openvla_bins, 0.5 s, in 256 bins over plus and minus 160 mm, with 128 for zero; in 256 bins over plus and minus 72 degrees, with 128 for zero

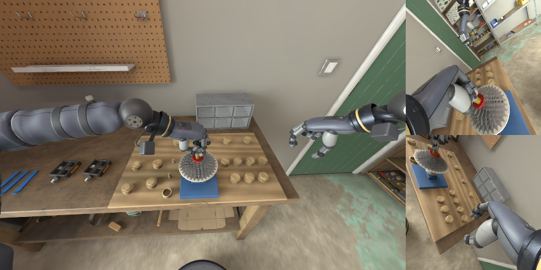R 323 44 432, 0 75 66, -62 -51 59, 47, tips 15 15 124, 24 78 125, 7 78 125, -10 41 66, -21 39 59. L -6 59 442, 25 69 68, -94 34 0, 0, tips 21 -44 80, 16 -52 126, 6 -43 74, -10 -40 67, -22 -39 59. Base. Camera 543, 0 -75 -66

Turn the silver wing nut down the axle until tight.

128 128 128 128 128 128 125 128 128 128 128 128 128 128 128 128 128 128 128 128 128 128 103 122 136 128 128 128 1 128 128 128 128 129 128 128 128 128 128 128 128 128 128 128 128 128 128
